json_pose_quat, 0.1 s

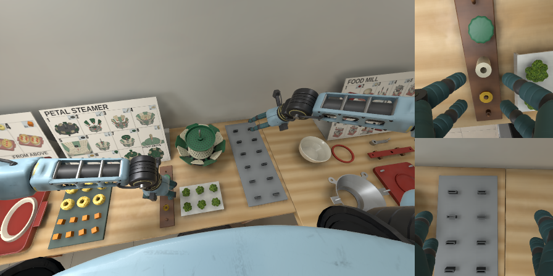R 495 -319 174, 42 2 -91, 4 -100 0, 112, tips 18 -66 131, 19 65 131, -19 65 132, -19 -65 131. L 299 132 80, 0 0 -100, -12 -99 0, 40, tips 19 28 131, 19 -28 131, -19 -28 131, -19 28 131. Base. Head -9 57. Camera 122 -11 702, 53 -8 -84, -15 -99 0
{"right": {"position": [0.495, -0.319, 0.174], "rotation": [0.003, -0.976, -0.020, -0.217], "gripper": 0.112, "thumb": [0.018, -0.066, 0.131], "index": [0.019, 0.065, 0.131], "middle": [-0.019, 0.065, 0.132], "ring": [-0.019, -0.065, 0.131]}, "left": {"position": [0.299, 0.132, 0.080], "rotation": [0.000, -0.998, 0.062, 0.000], "gripper": 0.040, "thumb": [0.019, 0.028, 0.131], "index": [0.019, -0.028, 0.131], "middle": [-0.019, -0.028, 0.131], "ring": [-0.019, 0.028, 0.131]}, "base": [0.000, 0.000, 0.000], "head": [-0.152, 0.998]}

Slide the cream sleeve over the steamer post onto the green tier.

{"right": {"index": [0.019, 0.066, 0.132], "middle": [-0.019, 0.066, 0.131], "ring": [-0.019, -0.066, 0.132]}, "left": {"position": [0.300, 0.132, 0.066], "gripper": 0.032, "thumb": [0.019, 0.027, 0.131], "index": [0.019, -0.026, 0.131], "middle": [-0.019, -0.026, 0.131], "ring": [-0.019, 0.026, 0.131]}, "head": [-0.150, 0.998]}
